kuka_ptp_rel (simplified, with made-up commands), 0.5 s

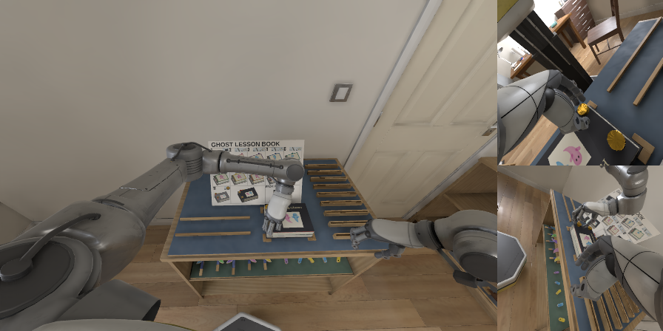R joints 14 69 -23 138 81 -63 -18, 443 -256 938, 0 0 -100, 29 96 0, 41, tips 14 22 134, 26 79 135, 7 79 135, -11 44 71. L joints 66 30 -72 99 107 -97 -103, 476 45 872, 0 0 -100, 100 -9 0, 35, tips 14 -25 134, 26 -76 136, 7 -76 135, -11 -44 71. Torso joints 759. Base. Head 18 41. Camera 135 24 1465, 71 23 -66, 31 -95 0

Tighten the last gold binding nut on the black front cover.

R: PTP_REL {A1 0.04, A2 0.20, A3 0.24, A4 0.11, A5 0.32, A6 -0.02, A7 0.05}
R: GRIP(40.5)
L: PTP_REL {A1 -7.81, A2 11.35, A3 4.77, A4 10.95, A5 -6.10, A6 25.43, A7 39.85}
L: GRIP(34.3)
SET_torso({t1 -2.0})
